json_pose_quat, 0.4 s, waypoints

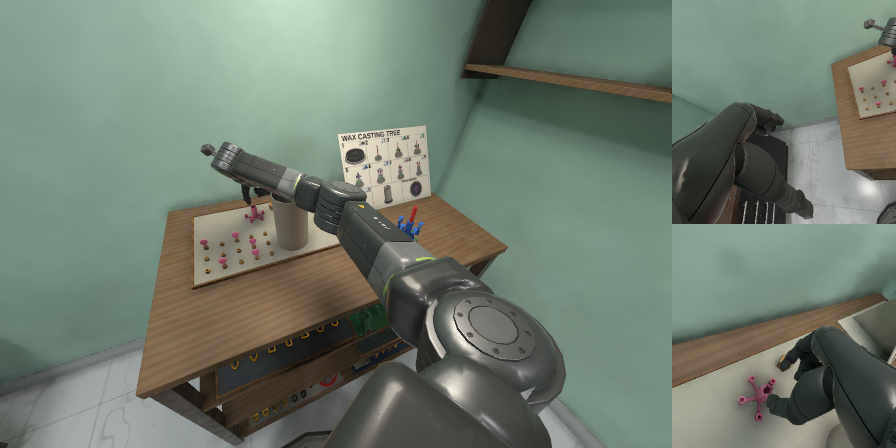R 709 -386 94, 23 6 -97, 24 -97 0, 22, tips 15 21 124, 15 73 125, 7 43 74, -10 40 66, -21 39 59. L 368 51 510, 0 1 -100, -100 0 0, 96, tips 15 12 123, 21 -106 124, 4 -106 125, -13 -107 122, -28 -104 102. Head -49 37. Camera 98 -67 530, 47 -60 -64, -75 -66 6
{"right": {"position": [0.709, -0.386, 0.094], "rotation": [0.014, -0.985, -0.121, -0.120], "gripper": 0.022, "thumb": [0.015, 0.021, 0.124], "index": [0.015, 0.073, 0.125], "middle": [0.007, 0.043, 0.074], "ring": [-0.010, 0.040, 0.066], "little": [-0.021, 0.039, 0.059]}, "left": {"position": [0.368, 0.051, 0.510], "rotation": [0.001, -0.707, 0.708, 0.003], "gripper": 0.096, "thumb": [0.015, 0.012, 0.123], "index": [0.021, -0.106, 0.124], "middle": [0.004, -0.106, 0.125], "ring": [-0.013, -0.107, 0.122], "little": [-0.028, -0.104, 0.102]}, "head": [-0.854, 0.639]}

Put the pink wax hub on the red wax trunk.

{"right": {"position": [0.710, -0.380, 0.053], "rotation": [0.018, -0.985, -0.124, -0.120], "gripper": 0.021, "thumb": [0.015, 0.022, 0.124], "index": [0.015, 0.072, 0.125], "little": [-0.021, 0.040, 0.059]}, "left": {"position": [0.367, 0.050, 0.510]}}
